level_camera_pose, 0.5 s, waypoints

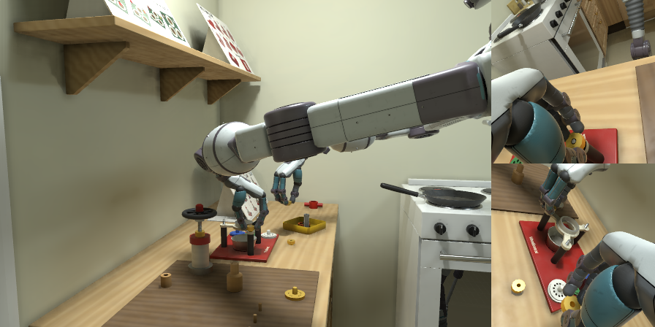R 157 313 1486, 0 100 0, -86 0 -51, 17, tips 21 38 153, 33 77 154, 8 75 154. L 13 342 1251, 1 100 0, -96 1 -28, 19, tips 21 -37 153, 34 -76 155, 9 -76 154. Base. Camera 457, 0 12 99, 100 1 0
R539578622500600500414500449017t500500500i500500500m500500500 L503586563501600500404501472019t500500500i500500500m500500500 B500500500

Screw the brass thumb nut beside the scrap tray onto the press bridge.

R539578621500600500414500449002t501512497i499493497m500495498 L503585563500600500404500472023t500503501i500497500m501498500
